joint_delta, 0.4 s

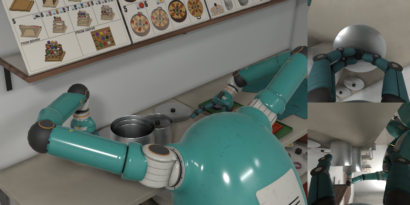R joints 62 120 -63 115 -10 60 -23, 365 -310 97, 1 81 -58, -100 1 0, 126, tips 0 -75 145, 12 74 147, -12 74 147. L joints 121 74 -83 106 -73 86 97, 491 192 111, -6 -5 -100, 79 61 -8, 11, tips 0 15 130, 12 -15 131, -12 -10 131. Torso joints 363. Base. Camera -753 1033 1110, 64 -60 -47, -68 -73 1

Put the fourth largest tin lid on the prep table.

R498508495503504504491500t500500500i500499499m500499500 L476369490321467488462489t500484488i500516491m500515490 B500500500
